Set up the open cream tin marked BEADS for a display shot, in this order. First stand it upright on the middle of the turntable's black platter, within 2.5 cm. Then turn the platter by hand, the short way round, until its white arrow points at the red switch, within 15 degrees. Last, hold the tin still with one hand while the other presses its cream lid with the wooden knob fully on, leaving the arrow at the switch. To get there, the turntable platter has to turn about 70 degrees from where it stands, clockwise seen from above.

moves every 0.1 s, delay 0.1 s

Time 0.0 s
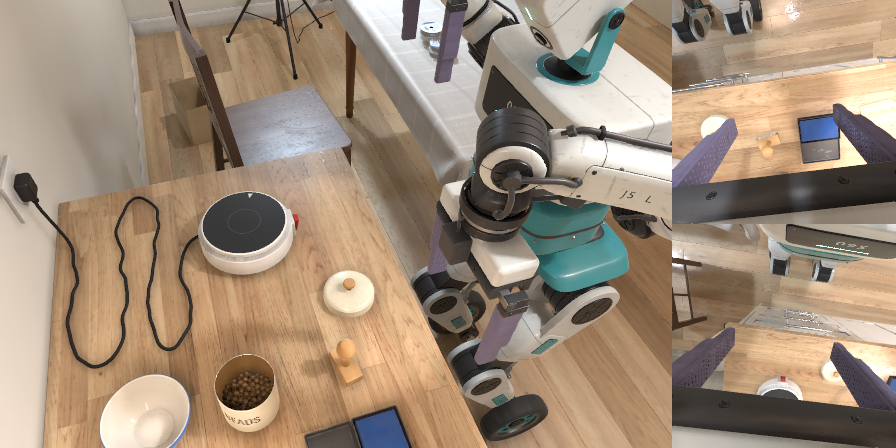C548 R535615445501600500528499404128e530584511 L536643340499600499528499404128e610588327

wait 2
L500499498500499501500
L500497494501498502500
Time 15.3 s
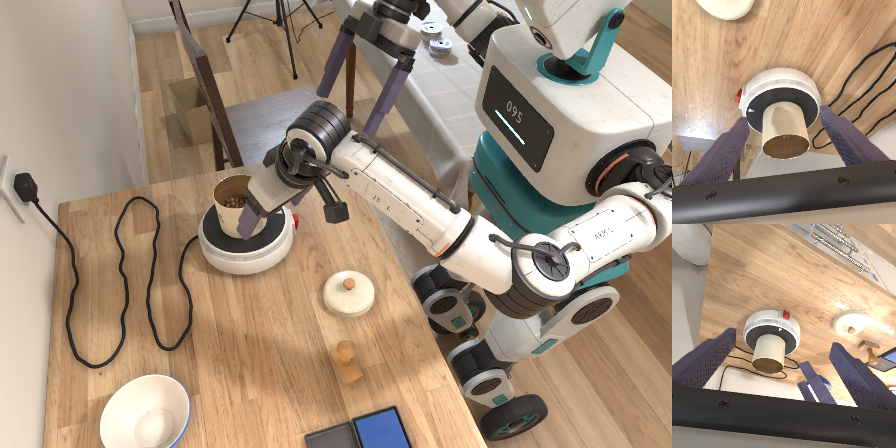C548 R500640439459585468561499421125e527597533 L472657393465588532429498429086e554626341

R475516495490491511507 L544523480499495497500
R475516495490491511500 L544523483499495497483
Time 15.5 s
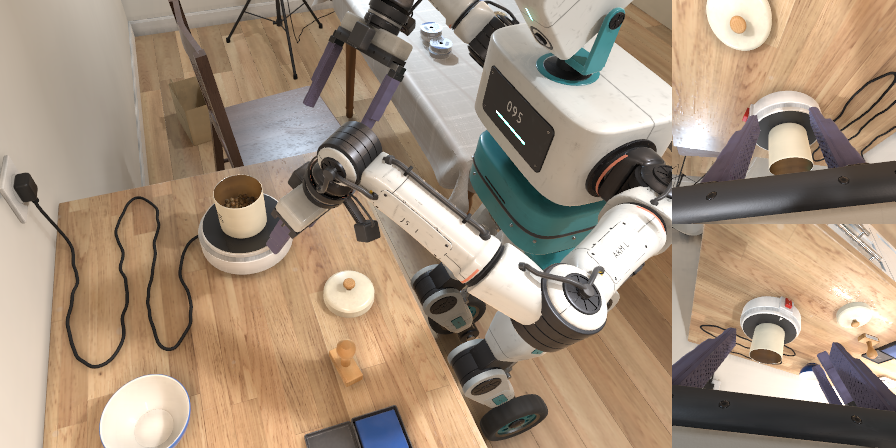C548 R495643438454579458567500426125e526603539 L481662388465589530432498426067e561629331

R476515494489491511500e503529524 L544524485499495497500
R476516494488491510500e506528523 L539525489499496498495
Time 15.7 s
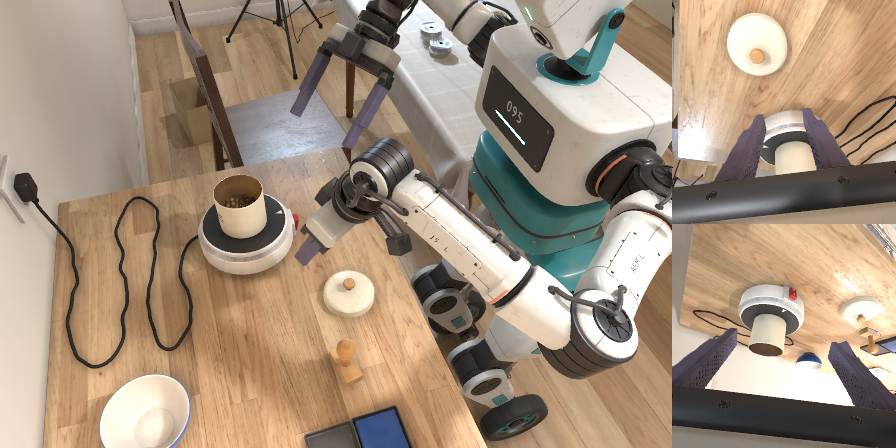C548 R489647437451571449572500430122e526609544 L490666384464589528436498424050e568632324

R475517494488491510500e505532521 L530527493
R474518494488491509497e504533517 L518522496
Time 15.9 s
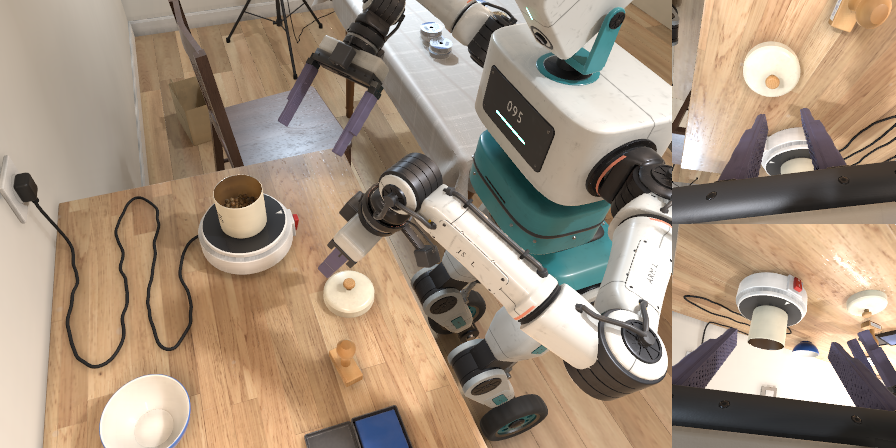C548 R484650435450562440577499436122e527615549 L498672382464590526438498422045e575634319

R474519493488491509507e504530514 L508512498500500498500
R473520493488490509500
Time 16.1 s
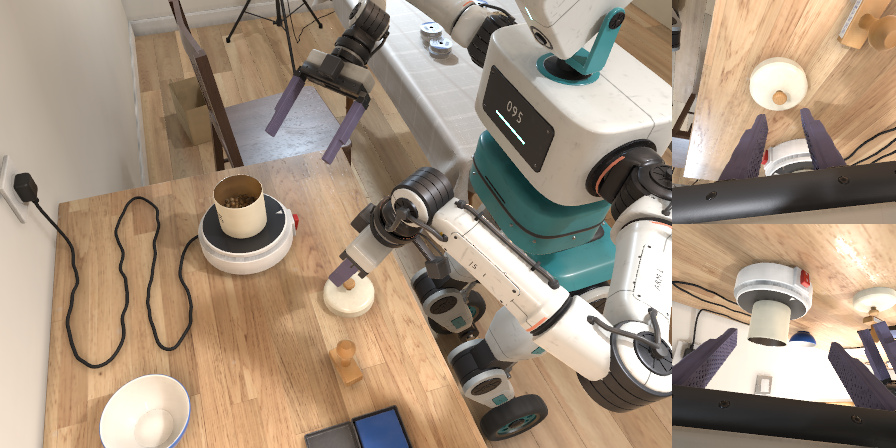C548 R478654434451554431581499441122e528623553 L501676381465590526438498422045e579636317

R471523493487490508500
R470524491488492506500
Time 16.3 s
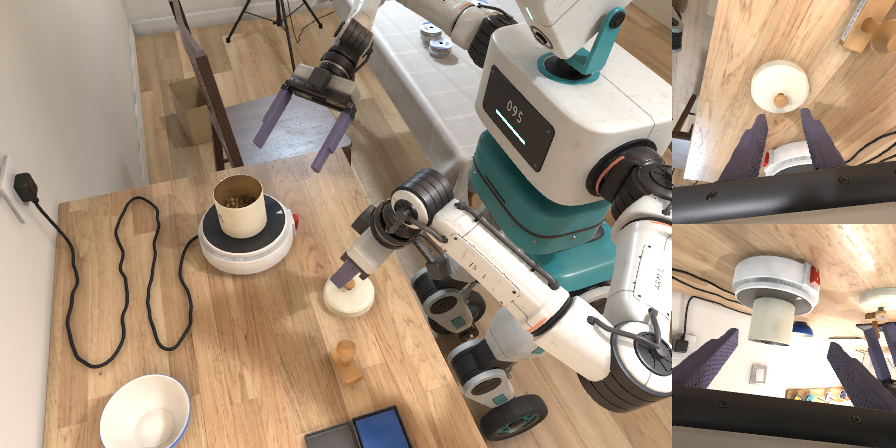C548 R473659432453544423585500448119e528628555 L502676381465590526438498422045e579637317

R473523488491495505500
R480516489495497503500
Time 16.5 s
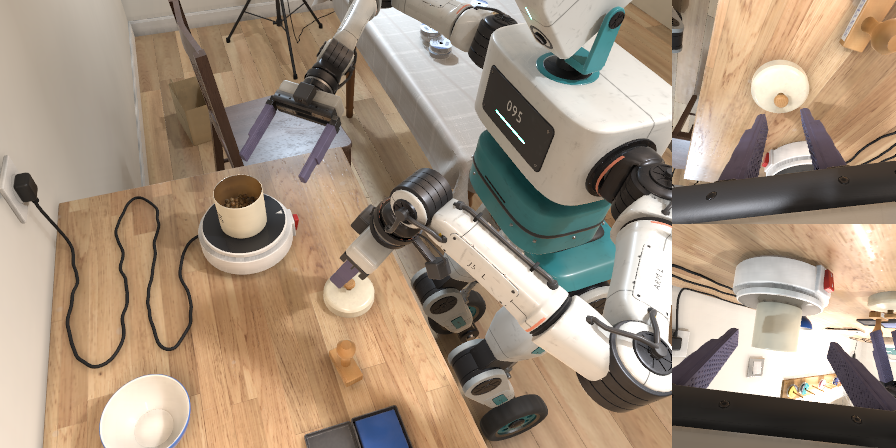C548 R466664430456535417588500453119e527633555 L501676381466590526438499422045e579637317

R490507495
R497500499500501500503
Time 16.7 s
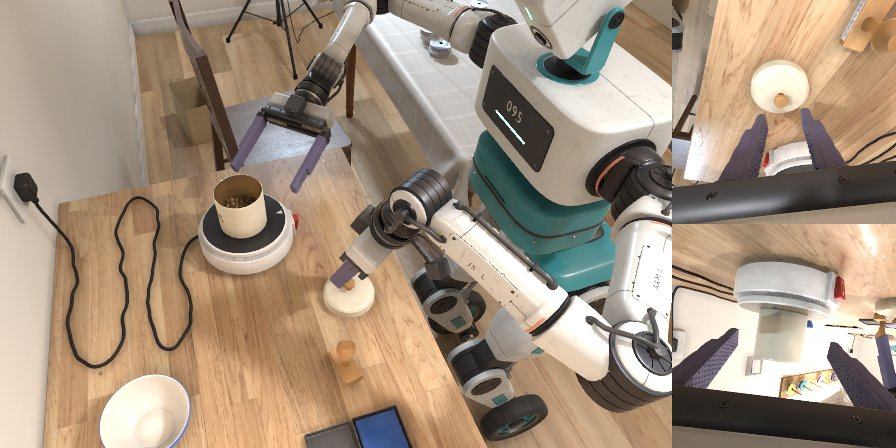C548 R463667428457532415589500455119e525635552 L501676381466590526438499422045e579637317

hold
hold
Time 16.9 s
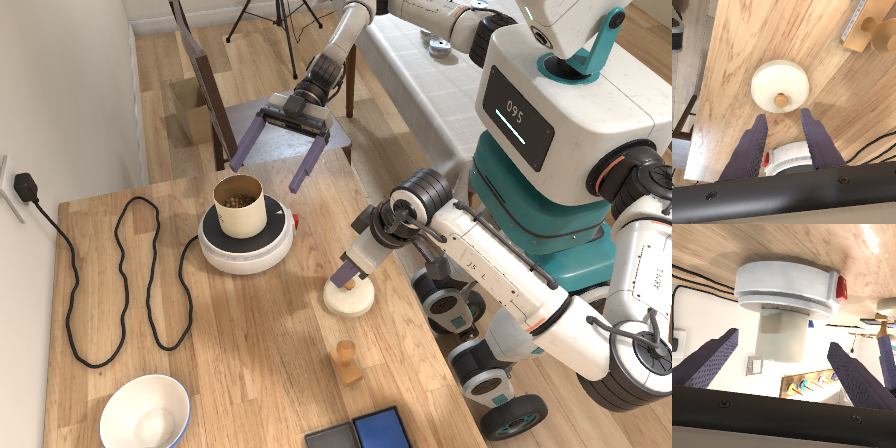C548 R463667428457532416589500454119e524636552 L502676381466590526438499422045e579637317

hold
R500500500500500500503
R500500500500500500503
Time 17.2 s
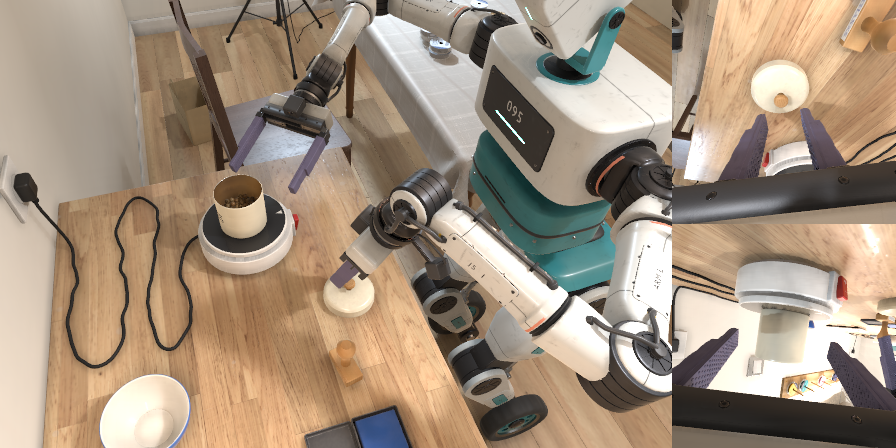C548 R463667428457532416589500454119e524636552 L501676381466590526438499422045e579637317

R500500500500500500503
R500500500500500500496
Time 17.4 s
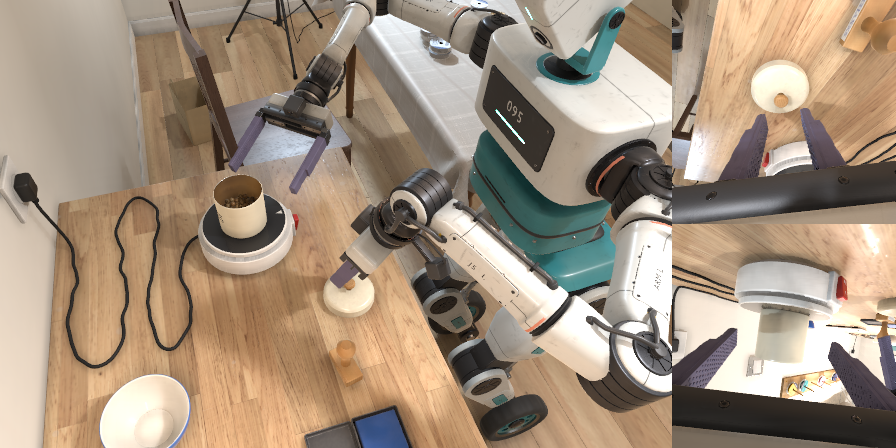C548 R463667428457532416589500454122e524636552 L501676381466590526438499422045e579637317

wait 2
R500500500500500500506
hold
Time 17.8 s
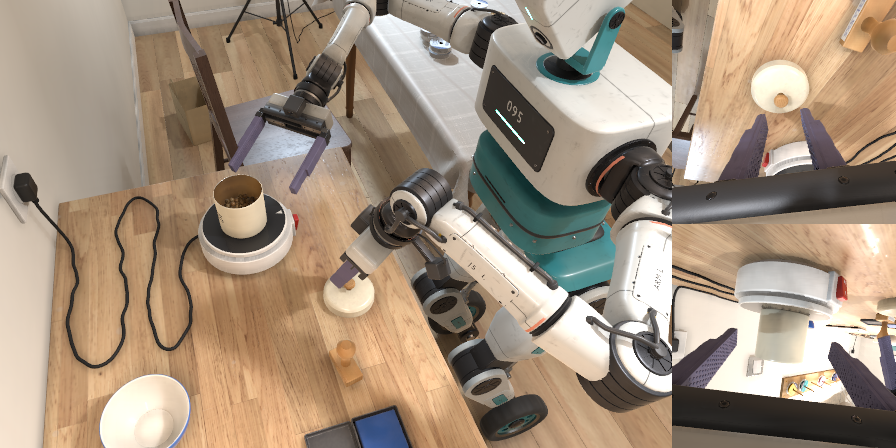C548 R463667428457532416589500454122e524636552 L501676381466590526438499422045e579637317

hold
hold
R492505487 L500506501501500500495
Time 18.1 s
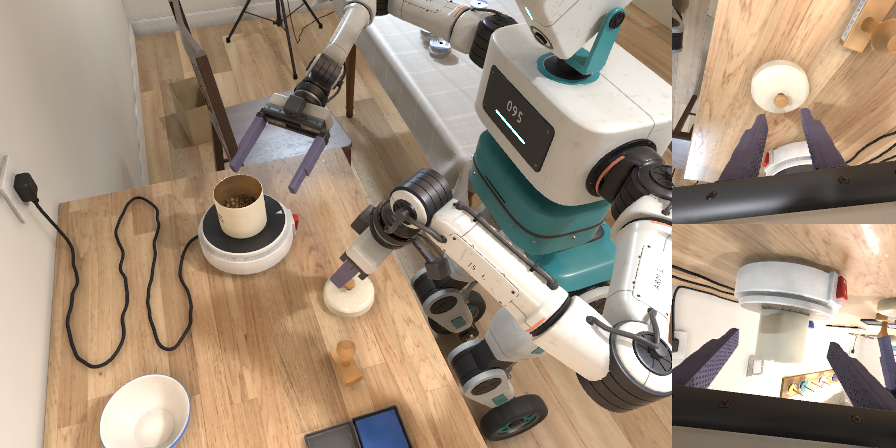C548 R463667428457532416589500454118e524636552 L501676381466590526438499422045e579637317

R485509472500500500493 L499512502501500501500
R480513461 L499517501
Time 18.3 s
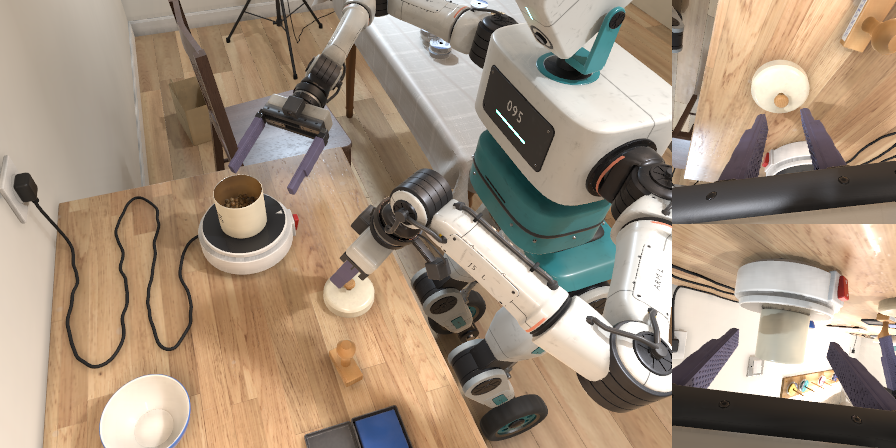C548 R461668426457532416589500454118e523637550 L502677381465590526438499422045e579637317

R479512458499500500496 L501518500500500500505
R482509462 L501514501
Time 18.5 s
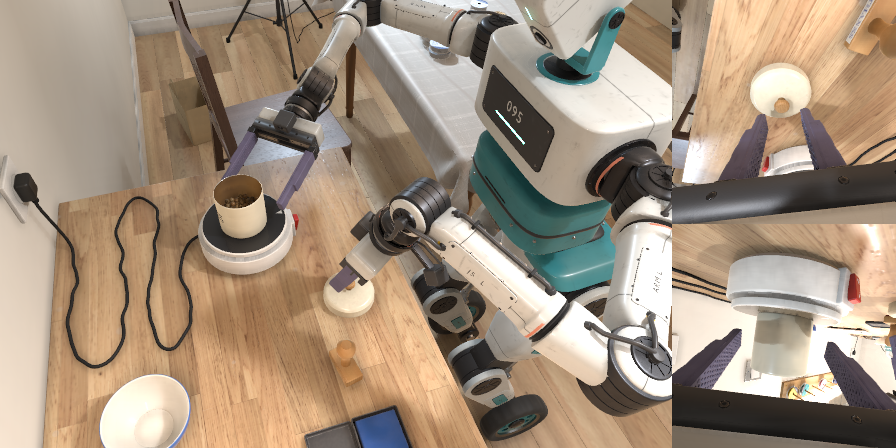C548 R457671417457532416589500454111e517639542 L501681382465590527438499422045e579639316

R486505471 L500511500
R492502485
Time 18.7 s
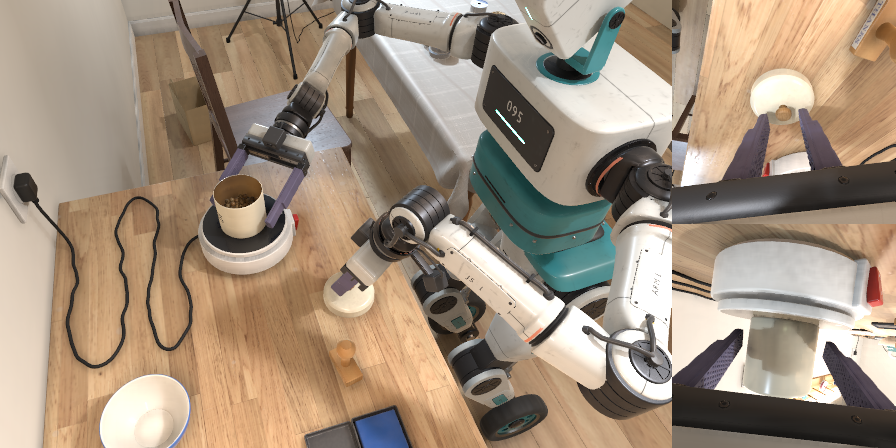C548 R453673409457532415589500455107e512642534 L502684382465590527438499422040e580640316

hold
L500500501
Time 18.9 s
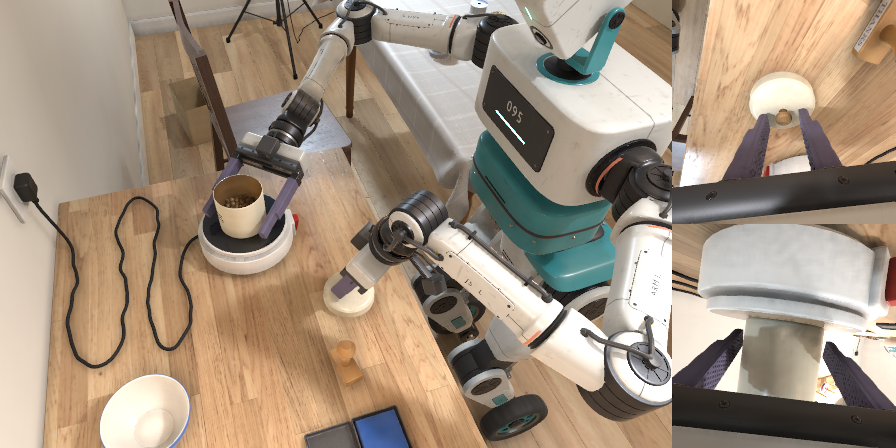C548 R451673405457532415589500455107e511643530 L501685382465590527438499422040e580641316

R500499500500500500466 L500500501500500500468
hold
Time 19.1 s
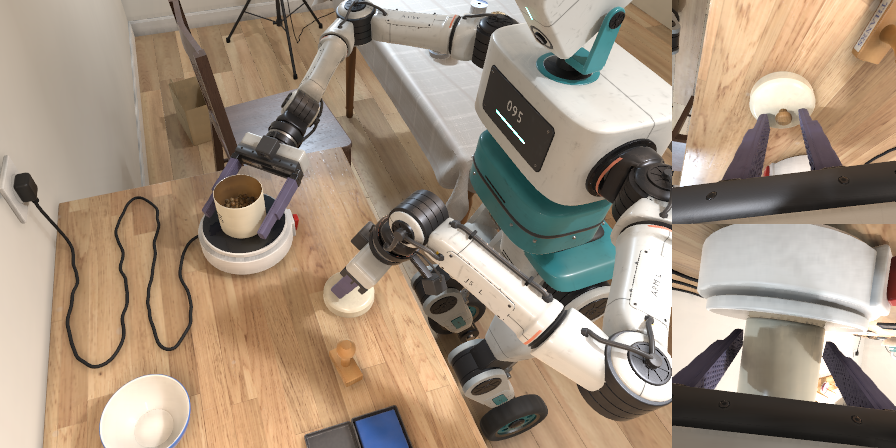C548 R451673405457532415589500455107e511643530 L501685382465590527438499422040e580641316

R500500500 L500500500
hold
